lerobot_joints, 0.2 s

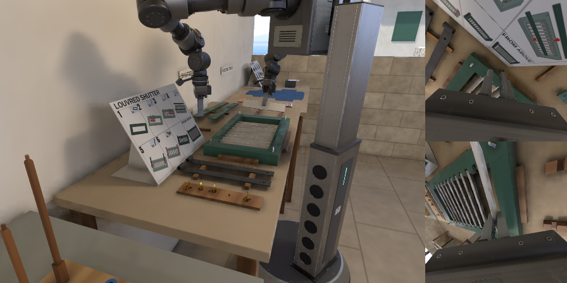R joints 70 33 -111 114 -41 -7 -48, 337 -89 116, -21 48 -85, 41 -74 -53, 7. L joints 85 64 -123 134 -63 -26 32, 302 380 159, 0 0 -100, 84 -54 0, 15. Torso joints 942. Base. Camera -545 1032 446, 71 -60 -37, -65 -76 0
{"right_j1.pos": 69.6, "right_j2.pos": 32.9, "right_j3.pos": -110.9, "right_j4.pos": 113.6, "right_j5.pos": -40.9, "right_j6.pos": -7.5, "right_j7.pos": -48.4, "right_grip.pos": 6, "left_j1.pos": 85.5, "left_j2.pos": 63.7, "left_j3.pos": -122.6, "left_j4.pos": 133.6, "left_j5.pos": -63.2, "left_j6.pos": -25.8, "left_j7.pos": 31.7, "left_grip.pos": 14, "t1.pos": 941.8, "forward.pos": 0.0, "left.pos": 0.0, "turn_left.pos": 0.0}

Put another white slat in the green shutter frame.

{"right_j1.pos": 66.3, "right_j2.pos": 28.9, "right_j3.pos": -111.0, "right_j4.pos": 112.0, "right_j5.pos": -37.5, "right_j6.pos": -9.1, "right_j7.pos": -48.3, "right_grip.pos": 0, "left_j1.pos": 85.3, "left_j2.pos": 63.7, "left_j3.pos": -122.6, "left_j4.pos": 133.5, "left_j5.pos": -63.0, "left_j6.pos": -25.9, "left_j7.pos": 31.7, "left_grip.pos": 14, "t1.pos": 942.9, "forward.pos": 0.0, "left.pos": 0.0, "turn_left.pos": 0.0}
